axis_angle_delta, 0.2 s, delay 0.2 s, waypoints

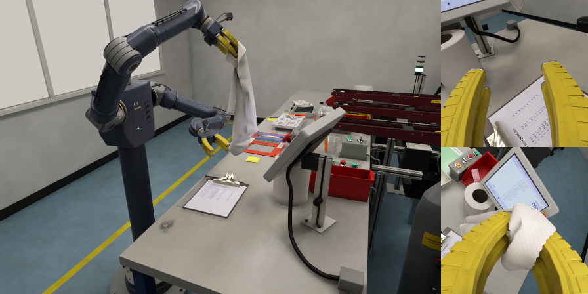R 659 -132 1537, 76 3 -65, 37 -85 38, 1. L 544 -56 1082, 74 -63 -23, -66 -75 -8, 71. Camera 973 -1339 1661, -29 88 -38, 95 31 -3

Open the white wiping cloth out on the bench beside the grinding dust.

right position: 0.4 0.2 0.5; rotation: 0.37 -0.93 -0.09 0.8; gripper: 0.0
left position: 0.1 -3.6 1.2; rotation: -0.53 -0.62 0.58 17.0; gripper: 7.0
